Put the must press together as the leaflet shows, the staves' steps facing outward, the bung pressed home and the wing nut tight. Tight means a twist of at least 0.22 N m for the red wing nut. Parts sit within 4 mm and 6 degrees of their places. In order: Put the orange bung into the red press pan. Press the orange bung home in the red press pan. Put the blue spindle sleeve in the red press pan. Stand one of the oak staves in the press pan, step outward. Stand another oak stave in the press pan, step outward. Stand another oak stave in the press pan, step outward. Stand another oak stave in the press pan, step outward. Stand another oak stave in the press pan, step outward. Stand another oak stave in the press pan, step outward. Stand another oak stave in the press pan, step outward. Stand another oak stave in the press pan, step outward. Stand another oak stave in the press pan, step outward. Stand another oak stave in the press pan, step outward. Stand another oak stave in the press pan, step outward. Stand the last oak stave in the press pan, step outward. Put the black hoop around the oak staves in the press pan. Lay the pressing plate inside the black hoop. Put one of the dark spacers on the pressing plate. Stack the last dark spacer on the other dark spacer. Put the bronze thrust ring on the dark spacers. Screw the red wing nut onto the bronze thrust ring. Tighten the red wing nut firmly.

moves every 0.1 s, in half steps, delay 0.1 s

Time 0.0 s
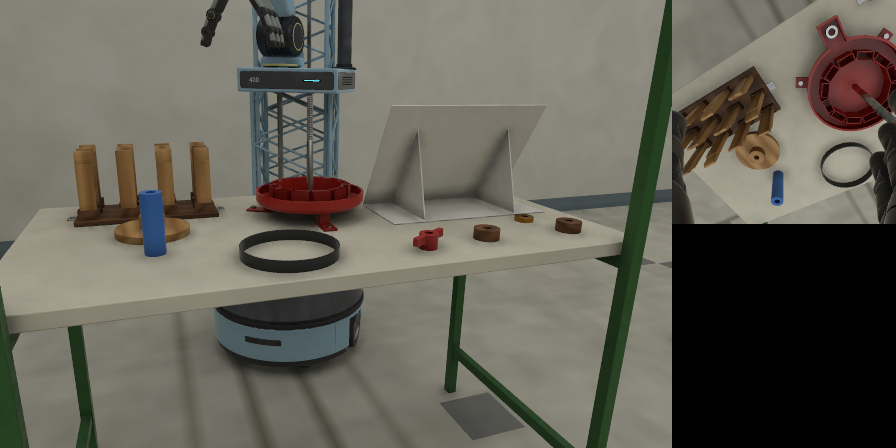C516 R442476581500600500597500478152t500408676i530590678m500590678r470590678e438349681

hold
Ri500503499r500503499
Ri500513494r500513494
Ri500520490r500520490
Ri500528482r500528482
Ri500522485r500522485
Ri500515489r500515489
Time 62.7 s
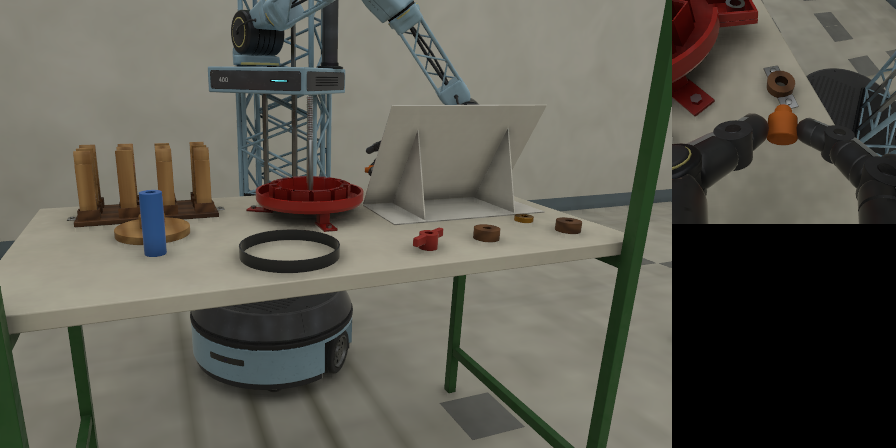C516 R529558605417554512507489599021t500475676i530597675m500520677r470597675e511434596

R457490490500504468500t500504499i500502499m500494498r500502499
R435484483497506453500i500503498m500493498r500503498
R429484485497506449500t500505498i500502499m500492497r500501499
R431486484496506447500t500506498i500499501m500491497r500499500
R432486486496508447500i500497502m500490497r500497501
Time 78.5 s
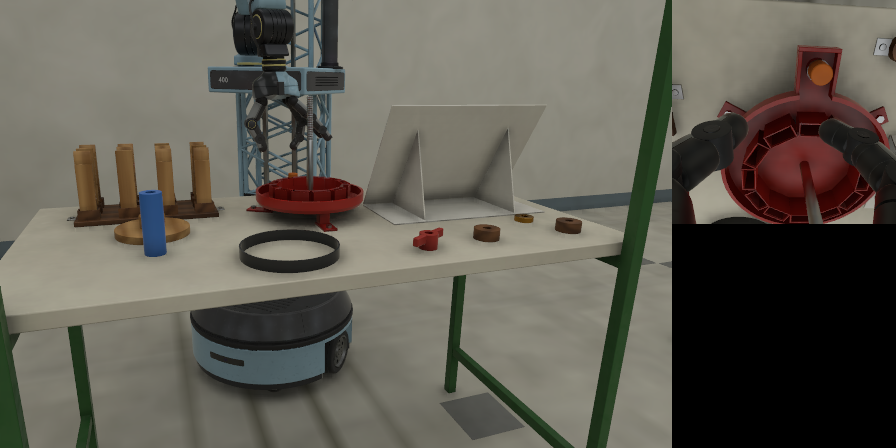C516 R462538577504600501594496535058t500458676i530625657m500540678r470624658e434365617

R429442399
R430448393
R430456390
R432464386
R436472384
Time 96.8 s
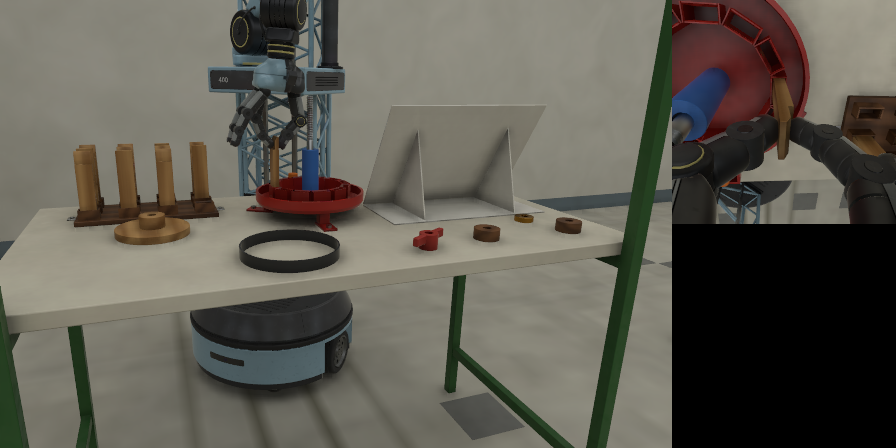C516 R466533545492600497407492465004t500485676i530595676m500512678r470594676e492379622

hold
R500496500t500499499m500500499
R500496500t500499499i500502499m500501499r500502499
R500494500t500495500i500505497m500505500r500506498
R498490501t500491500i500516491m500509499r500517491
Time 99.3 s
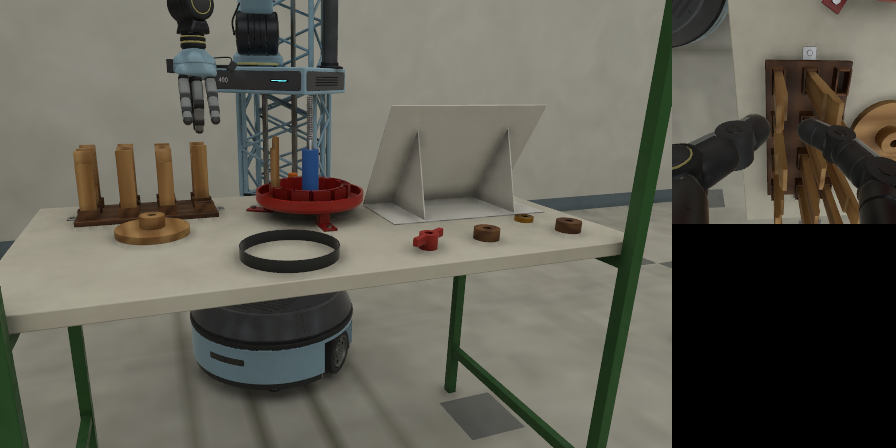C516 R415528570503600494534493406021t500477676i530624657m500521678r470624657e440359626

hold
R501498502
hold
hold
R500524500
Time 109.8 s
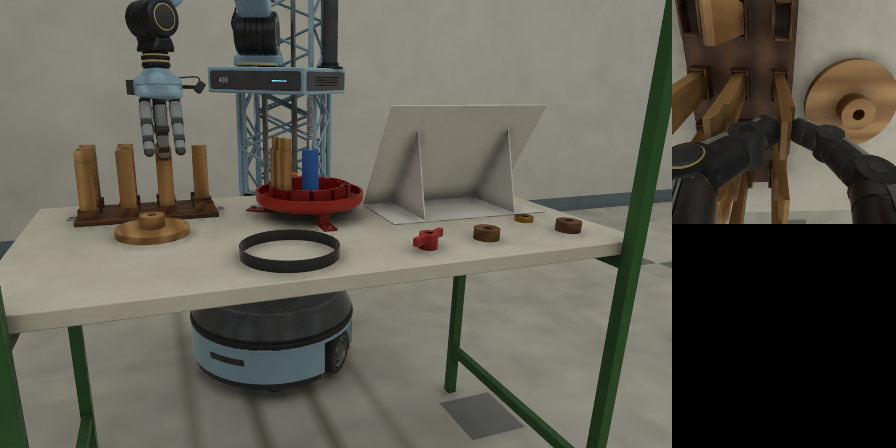C516 R404538537503600494535493407003t500486675i530618663m500513677r470617663e429376604

R534394494500506500500i500492505r500492505e549450558
R570416486501514502500i500492505r500492505
R606452478501520502500i500492505r500492505
R627484474501524502500i500492505r500492505
R632496473500526500500i500492504r500492504
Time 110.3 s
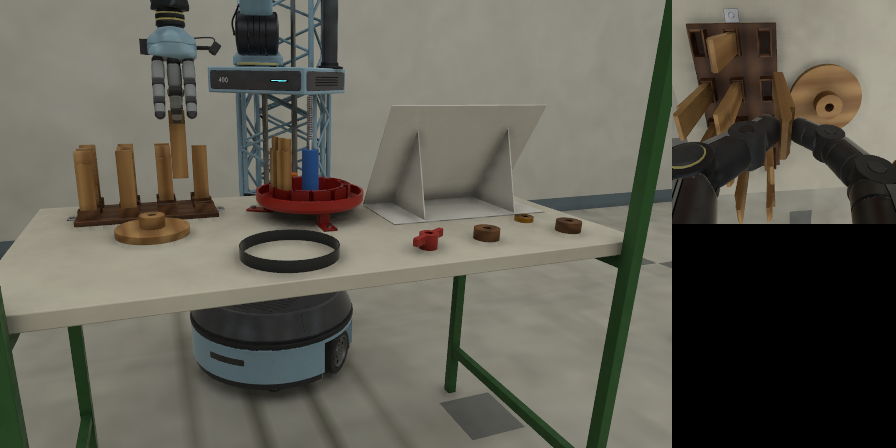C516 R417518535502600493527493404003t500486675i530606671m500513678r470606671e442366615

R630500474500526500500
R630500474500524500500
R630502474500524500500i500496502r500496501e588520501
R632500473500524500500
R633500475500526500500
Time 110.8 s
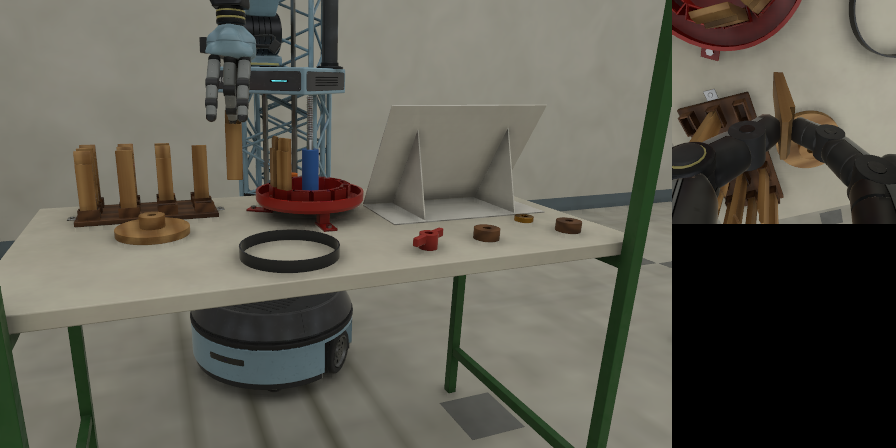C516 R450517528500600493505493400003t500486675i530597675m500513678r470597675e462369616

R630502477500524500500
R613508498499520498500
R590514519499516498500
R553518539
R525516544e521494524
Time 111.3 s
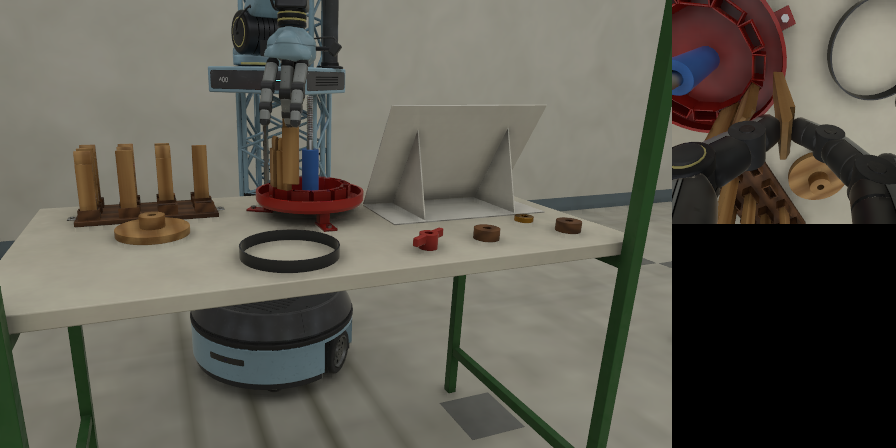C516 R480519526499600493485493401003t500486675i530595677m500513678r470594676e481375618

R504510531e511494517
R498504516500500500500e504498507
Re497498499
hold
R500498500
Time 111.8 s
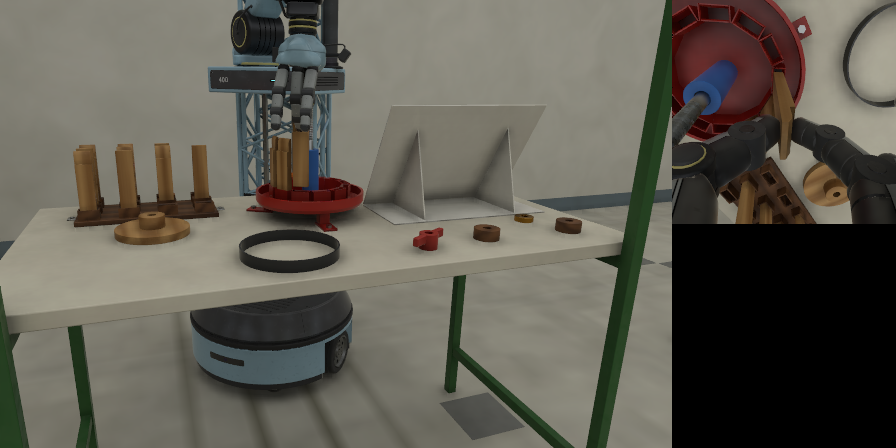C516 R483521532499600493484493402003t500486675i530595677m500513678r470594676e483374621

R501500502
R503504501497502502500
R504510502
R502518503
R498524501
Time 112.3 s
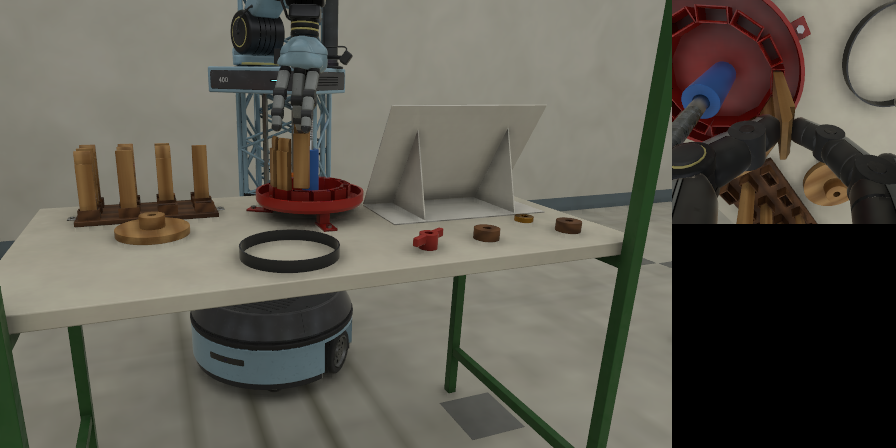C516 R483523533498600492483491402003t500486675i530595677m500513678r470594676e484374622

R497532499
R500534500
R500536500
R500528500
R501520502
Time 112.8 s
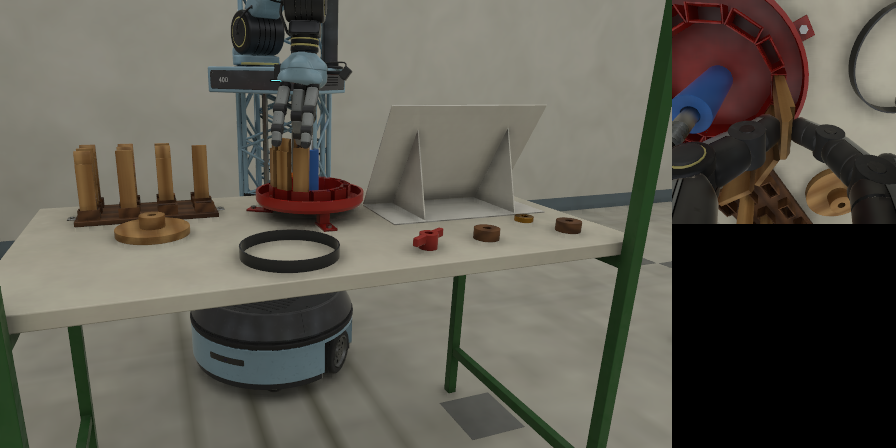C516 R483531532498600492483492402003t500486675i530595677m500513678r470594676e485378618

R500510500
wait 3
R500500500t500508497m500487495
R498498501t500503499m500495498
Rt500499500m500501500
R500496500
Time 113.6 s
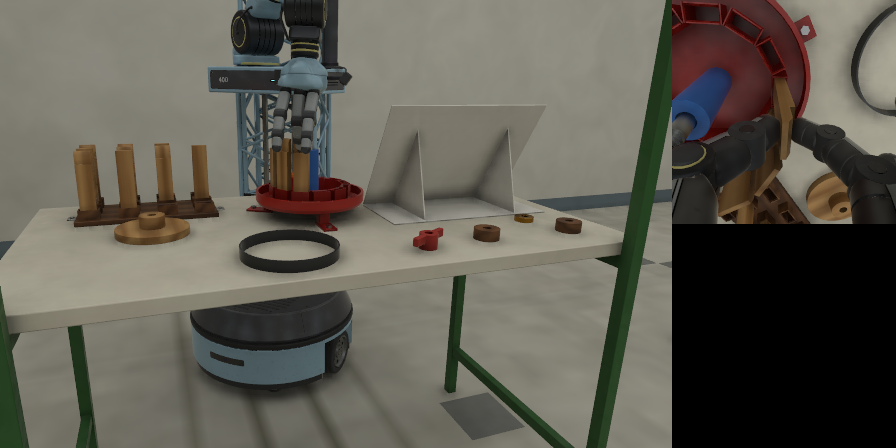C516 R483533532498600492483491402004t500486676i530595677m500513678r470594676e486379616

Rt500499500
R500496500t500499500m500500499
R498496501t500497500i500502499m500502500r500502499
R498488501t500492500i500511494m500507500r500511495
R494466502i500517491r500520489
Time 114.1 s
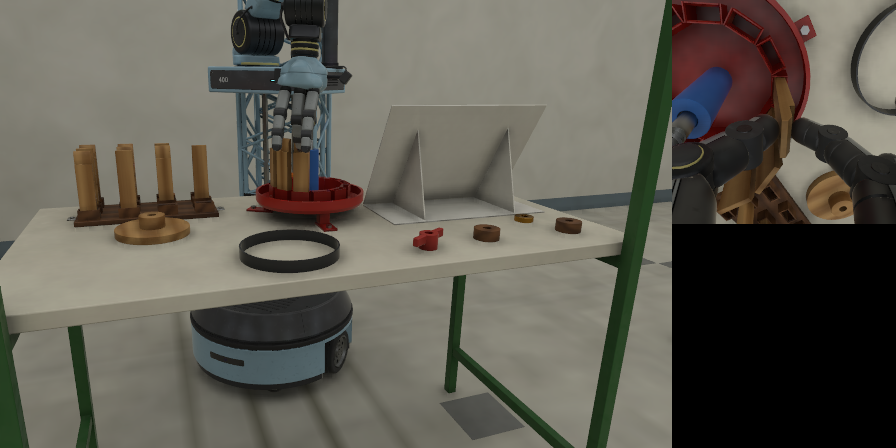C516 R483532532498600492483491402008t500484676i530595677m500516678r470594676e485379617

R481442504500496500500i500520488m500504500r500517490
R441436513500490500500i500516489r500516490
R401444521500482500500i500513490r500511492
R373458526502478499500i500509492r500510493e416454516
R368468527502476499500i500506495e416460511
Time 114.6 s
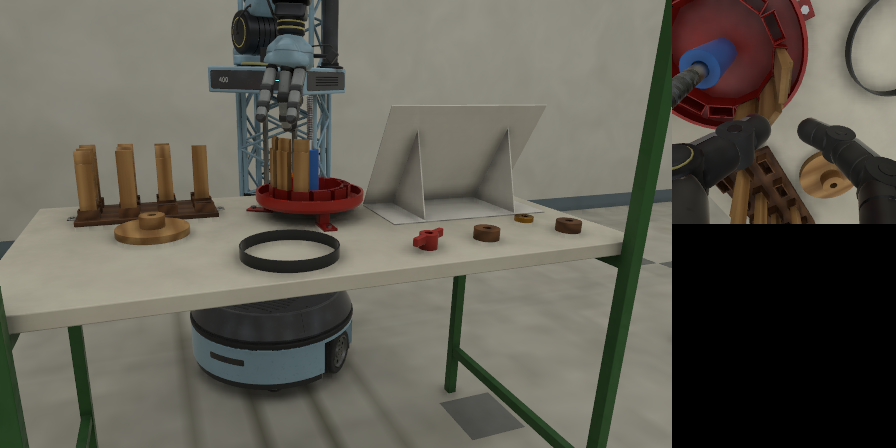C516 R473520535498600491490491401021t500477676i530618662m500521678r470620662e477370622

R369478528502476499500r500505496e417468506
R367488528503476501500e416476501
R362500528503476501500e417486496
R363510530503476501500e418492490
R367518528502478499500r500502498e419498485
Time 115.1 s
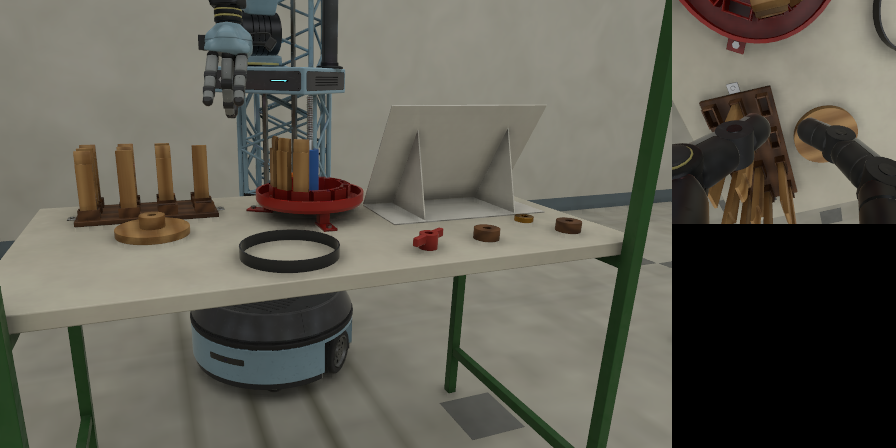C516 R439516541501600492511492401021t500477676i530624657m500521678r470624658e455362623

R371524527500478500500
R377534526500478500500
R384540525501478502500
R410544520501484502500
R441542513500490500500
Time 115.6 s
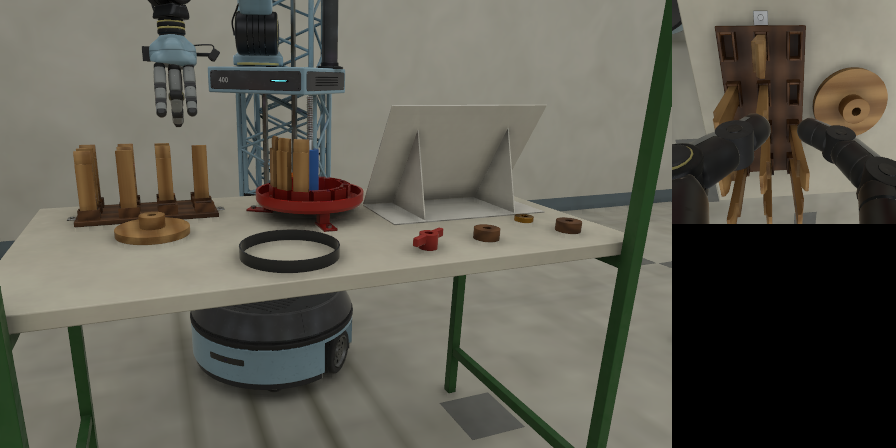C516 R407523548502600493531493405021t500477676i530624657m500521678r470623658e434363619

R473526506
hold
hold
hold
hold
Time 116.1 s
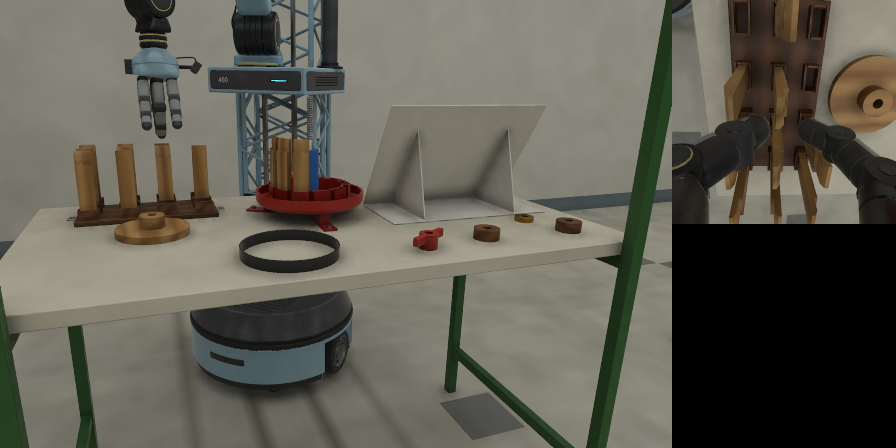C516 R399528549503600493535493407021t500476676i530624657m500521678r470623659e427366615

R500526500
R501550502t500502500m500499500r500502498
R501560502t500505500m500495500
R501548502
R501526502t500505500m500495500r500502498
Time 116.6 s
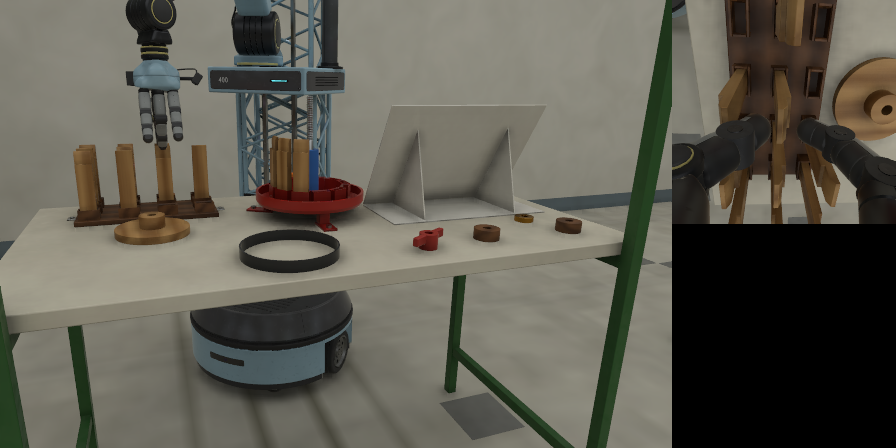C516 R399536549503600494535493407019t500478676i530624657m500520678r470623659e425370610

R498510501t500505500m500495500
Rt500505500m500495500
Rt500505500m500495500
Rt500501500m500499500
Rt500504498i500498501m500493497r500502498
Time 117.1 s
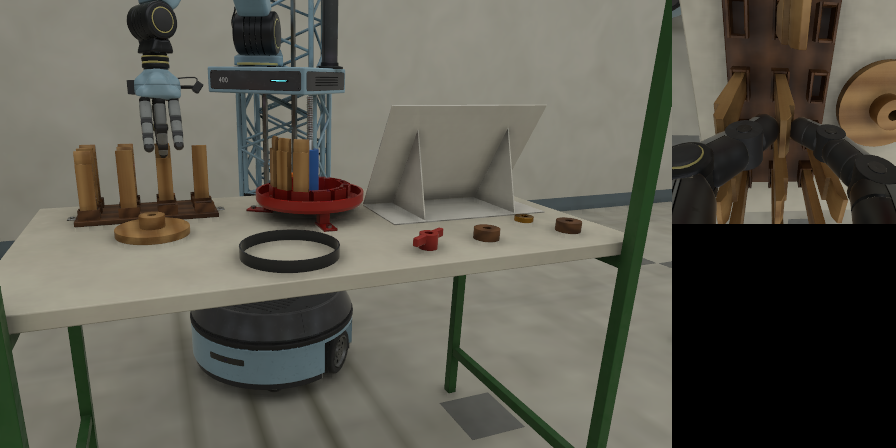C516 R399539550503600493535493407006t500484676i530624657m500514679r470622660e424372608

Rt500508496i500493505m500487494r500498502
R500496500t500511495i500493506m500482492r500494505
R500470500i500492506r500492506e518484516
R503436498t500511496i500492506r500492506
R513402487i500492506r500494504
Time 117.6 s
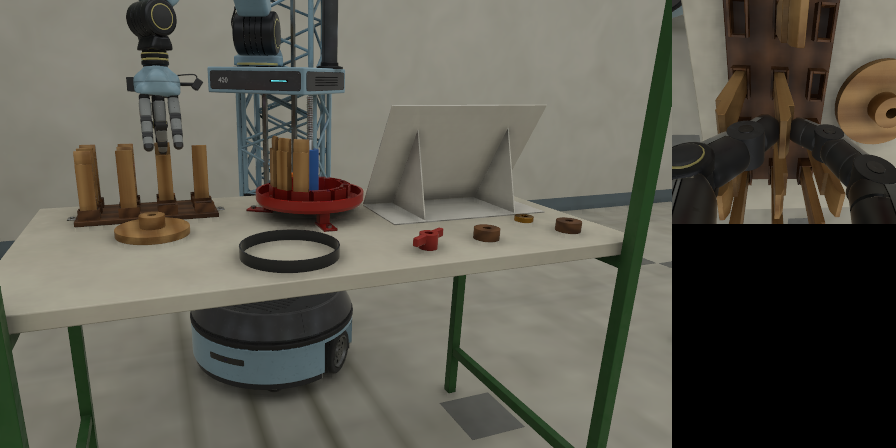C516 R399536549503600493535493407003t500485675i530616664m500512678r470613667e425371609

R524392471i500492505r500498501
R549418440i500492505
R575456415i500492505r500502498
R595488401i500492505
R605498405i500492504e563534457
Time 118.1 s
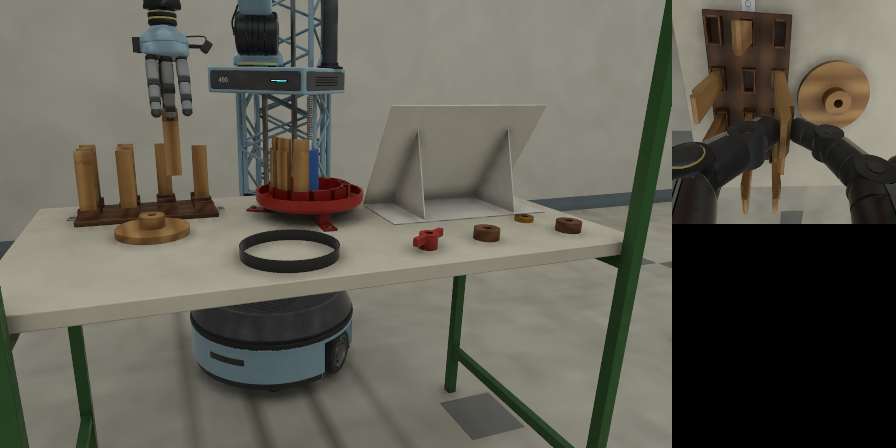C516 R411517537503600493535493407003t500486676i530604672m500512678r470603673e435364618

R612500419
R619500429i500495502
R626502443
R631502457
R636500473e572518499
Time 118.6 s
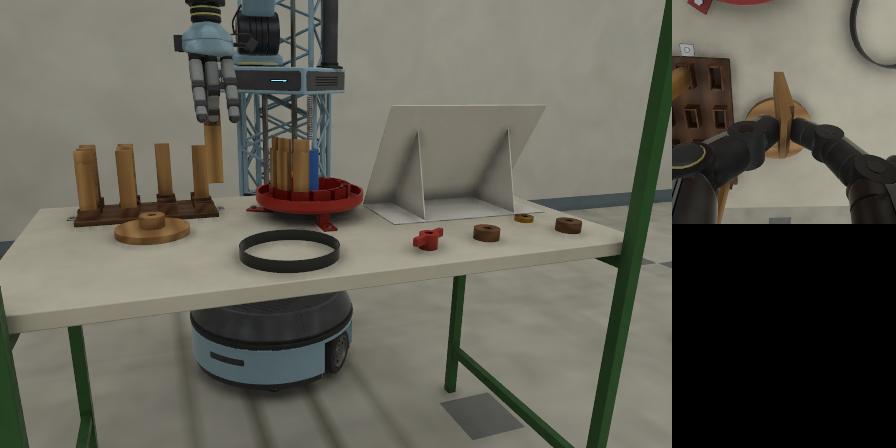C516 R440517519503600494535493407003t500486676i530596675m500512678r470602674e451372609

R637500484
R638498500
R635500510
R634500523
R630502530
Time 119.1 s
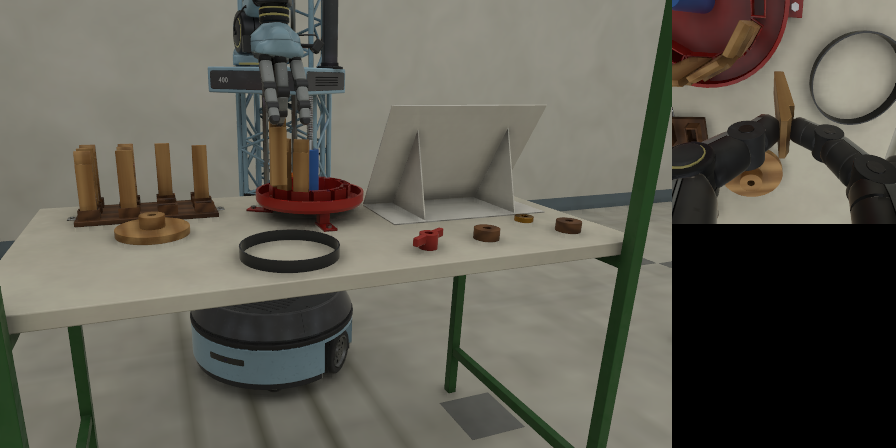C516 R475517518503600493535493407003t500486676i530596676m500512678r470602674e468375611

R609506547
R577512559e544490536
R533516562e524486532
R501516555e506484523
R488510535e493488512
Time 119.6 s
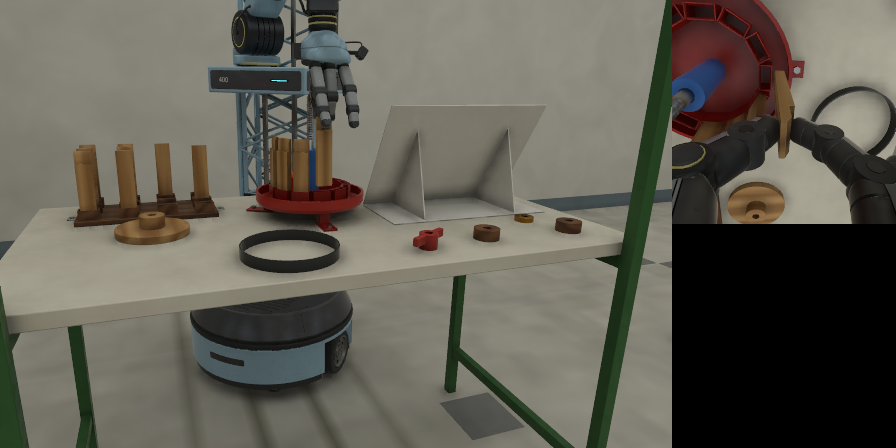C516 R495520530503600493535492407003t500486676i530596676m500512678r470602674e480374619

Re495496503
hold
hold
hold
R501504502501500502500
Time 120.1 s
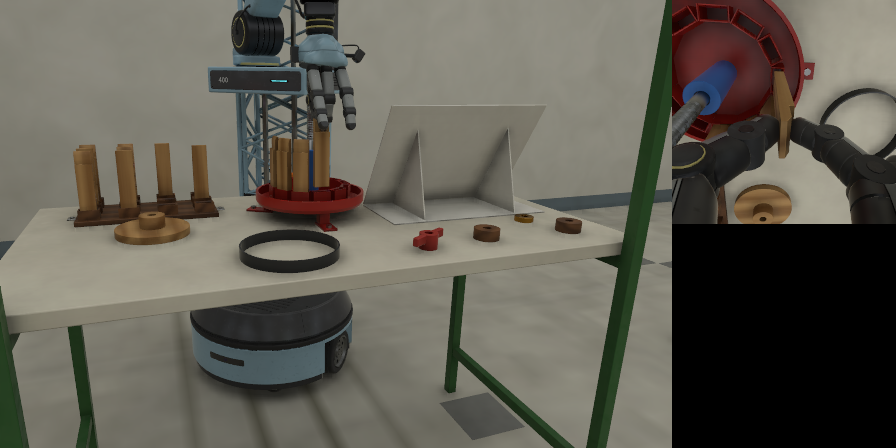C516 R493521533503600493535492407003t500486676i530596676m500512678r470602674e479372620

R501510502
R501518502
R498522501498500501500
R498528501
R501532502
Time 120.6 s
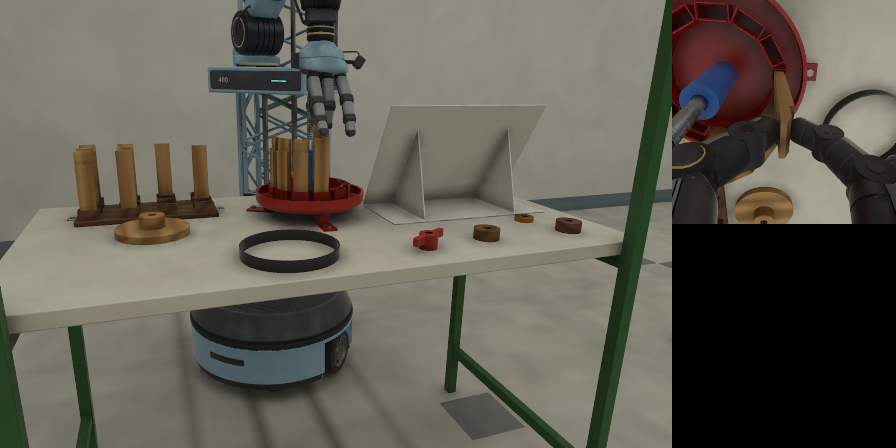C516 R493525533502600493535493407003t500486676i530596676m500512678r470602674e480374619

R500534500
R500534500
R500524500
R498516501
hold
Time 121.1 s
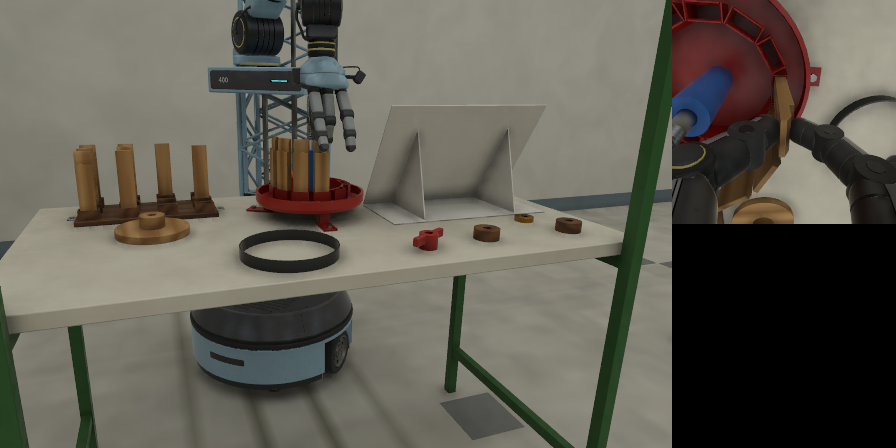C516 R494532533502600493535493407003t500486676i530596676m500512678r470602674e482378615

hold
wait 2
Rt500505498m500491497r500503498
R500500500t500499500m500499500r500501500
Rm500501500
R500498500
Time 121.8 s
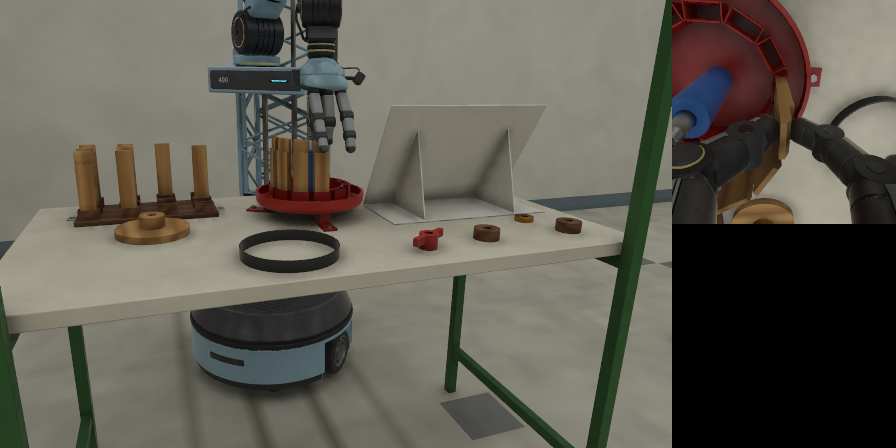C516 R494533533502600493535493407005t500484676i530596676m500513678r470602674e482378615

Rt500499500m500501500
R497496499i500502499
R497494499t500494500i500507497m500505500r500505497
R497488499t500492500i500516491m500507500r500513491
R493466500t500494500i500517490m500506500r500511493
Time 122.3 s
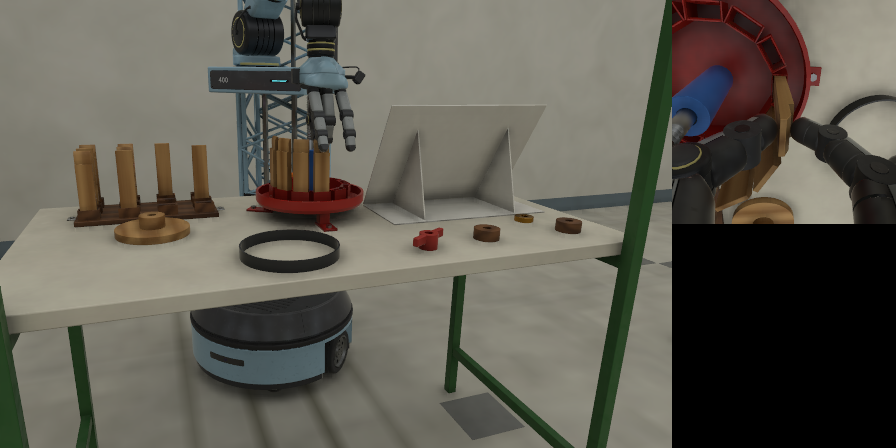C516 R493532533502600493535493407012t500481676i530600674m500517678r470605672e481378615

R479444497i500516489m500503500r500514489
R438438491i500514490r500510492
R396452486i500511492r500510491
R369466482
R363472487502500499500i500502498r500504496e432480493
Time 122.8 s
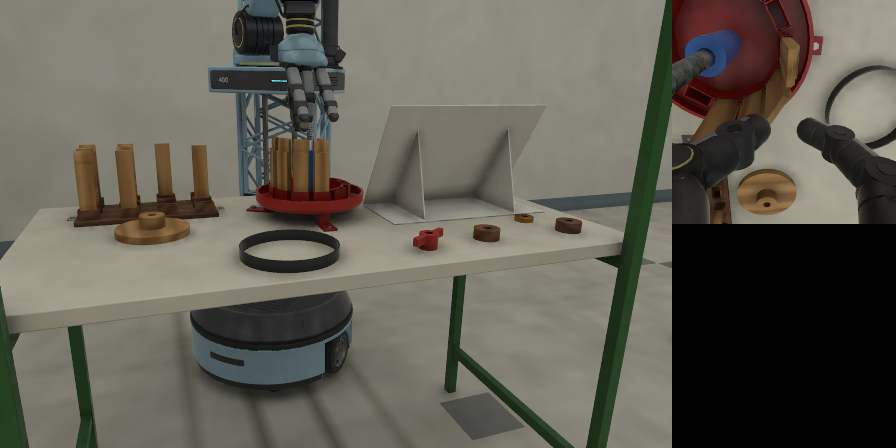C516 R479520531502600492535492407021t500477676i530623658m500521678r470621660e474371619

R363476491i500501499
R364482496i500502498
R362488500i500504497
R359494506
R360500511i500502498
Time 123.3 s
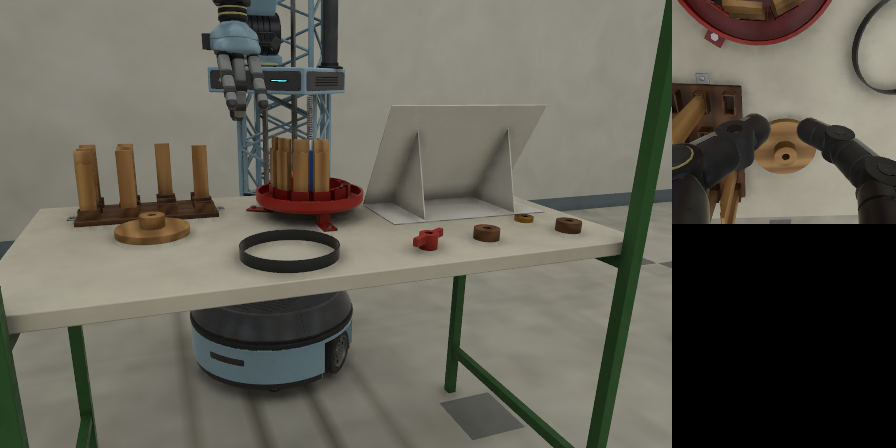C516 R445516530502600493535493407021t500477676i530624658m500521678r470624657e456367617

R360504515e437500489
R361510520e439502488
R364516525e435506486
R365522529e429508488
R367526532500500500500e428512486
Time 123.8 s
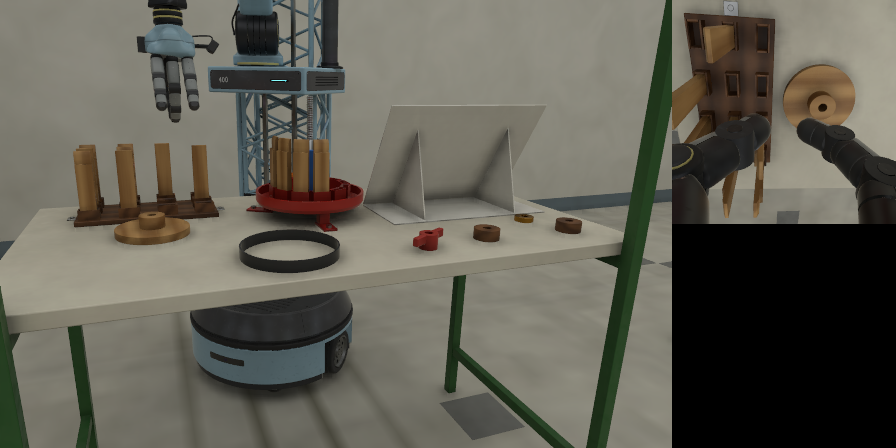C516 R410518534502600493536493407021t500477676i530625657m500521678r470624657e439366614

R372532536e428514486
R382534537e431516487
R411536529
R445534518
R477524509
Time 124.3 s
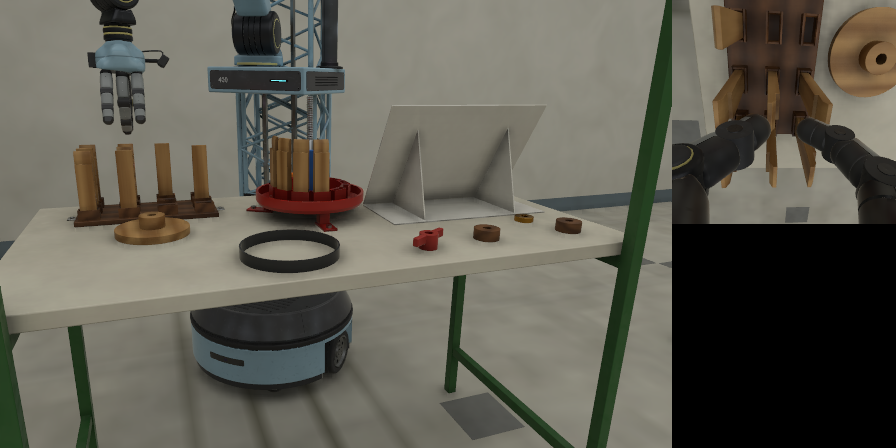C516 R382526542503600493536493407021t500477676i530625657m500521678r470624657e421370611

hold
hold
R501498502
hold
R500512500
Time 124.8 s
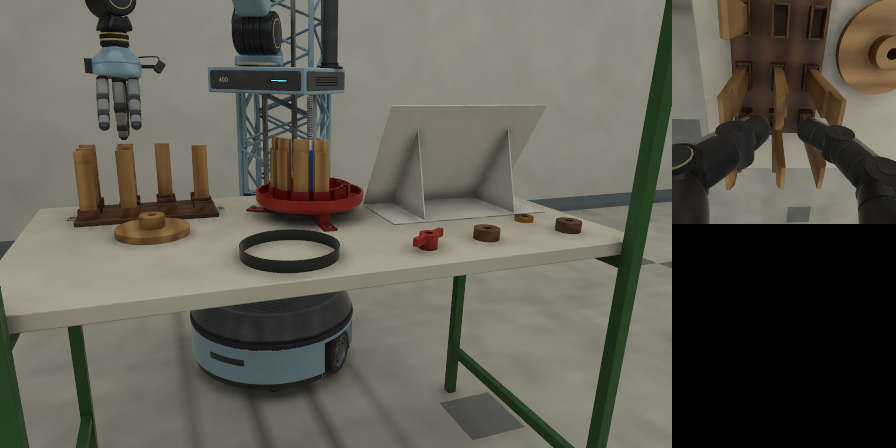C516 R380528542502600493536493407021t500477676i530625657m500521678r470624657e419371610

R500536500
R499554498t500504500m500496500
R498556501t500505500m500495500
R500538500t500505500m500495500
R501518502t500505500m500495500
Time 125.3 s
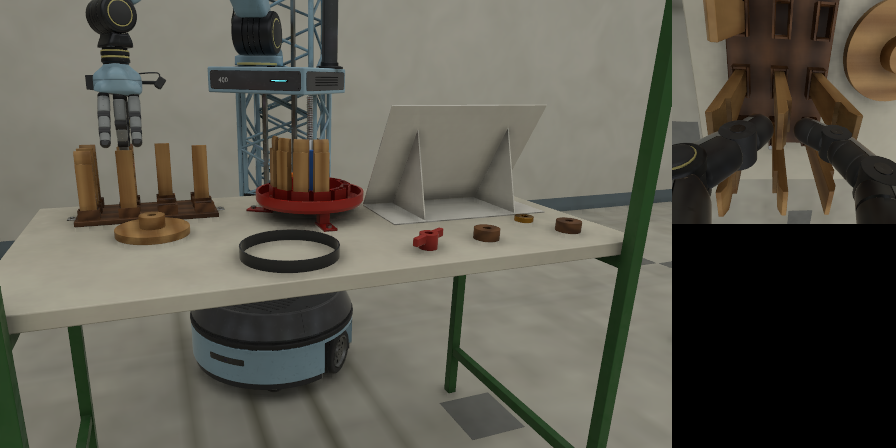C516 R380538542502600494535493407014t500480676i530625657m500517678r470624657e416376605

Rt500505500m500495500
Rt500505500m500495500
Rt500505500m500494500
Rt500503499i500499501m500495498r500500501
Rt500506497i500494505m500488495r500497503
Rt500510495i500493506m500482491r500493506
